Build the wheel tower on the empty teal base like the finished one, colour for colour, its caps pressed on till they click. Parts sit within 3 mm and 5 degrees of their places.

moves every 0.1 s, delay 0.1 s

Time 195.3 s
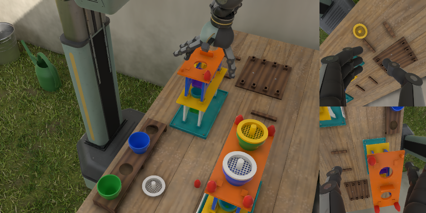C546 R536652439489599502411489545126t500426645i523603629m500573647r477602630e484556401 L564669539499600500594501535040t500529645i523472647m500472647r477472647e564570606

R491515463502518497500t500510500m500490500
R489517456502521497500t500509499m500490499
R489518453502523496500t500508499m500490499
R489520452502524495500t500506500m500490500e466519479
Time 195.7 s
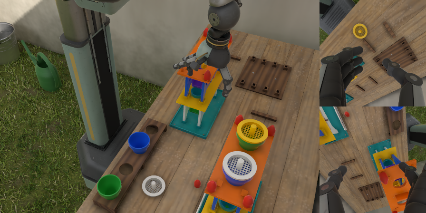C546 R533659424494599508425490565105t500437645i523603629m500560647r477602630e473563391 L564669539499600500594501535040t500529645i523472647m500472647r477472647e564570607

R489520451502524495500t500506500m500490500
R489521453501524496500t500507500m500489500
R489524455500524496500t500508500m500488500
R490529459500524495500t500509500m500488500e474528489
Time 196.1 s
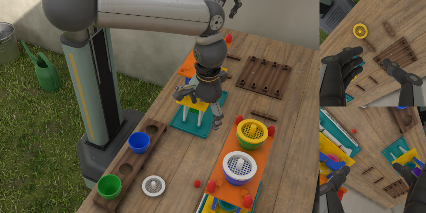C546 R530667406503599512449491586088t500443645i523603629m500549647r477602630e458571382 L564669539499600500594501535040t500529645i523472647m500472647r477472647e564570607

R491536465500524495500t500509500m500488500e479532491
R493542475499524495500t500509500m500489500e485526494
R495547484498524495500t500509500m500490500
R497550492498524495500t500508500m500495500
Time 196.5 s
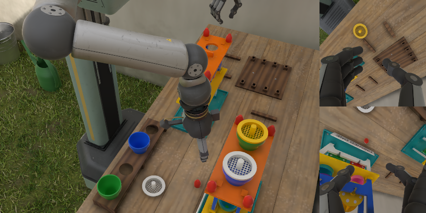C546 R527684388514599508488493599062t500453645i523603629m500533647r477602630e448583378 L564669539499600500594501535040t500529645i523472647m500472647r477472647e563570607

R499551499498524495500t500509500m500496500
R500547502498522495500t500510500
R500542503498519496500t500511500
R500534503498516497500t500504499m500493499r500501499e511517502
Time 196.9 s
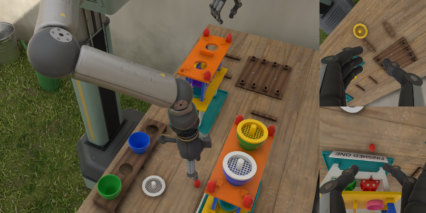C546 R526706385522598499523496597046t500463645i523603629m500527647r477602630e448595378 L564669539499600500594501535040t500529645i523472647m500472647r477472647e563570607

R499528503498513497500t500513496i500497502m500478493r500498501e510512502
R500517502499508498500t500503499i500499500m500501500r500501499
R499507501t500502501i500501499r500503497
R499500501r500503498
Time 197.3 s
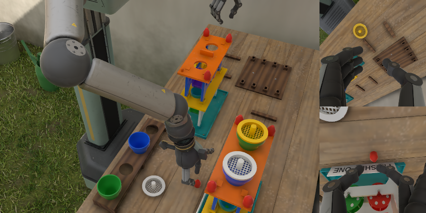C546 R526719385524597492542497591024t500473643i523600631m500514644r477599633e452601379 L564669539499600500594501535040t500529645i523472647m500472647r477472647e564570606

Rt500500501r500504496
Rr500503497
Rr500502498
hold
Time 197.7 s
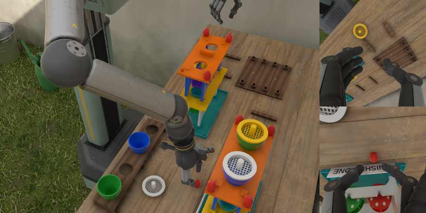C546 R526719386525597492542496591036t500472645i523603629m500526646r477602630e452601379 L564669539499600500594501535040t500529645i523472647m500472647r477472647e564570606

R501499501
hold
hold
hold
R498503503500500499500
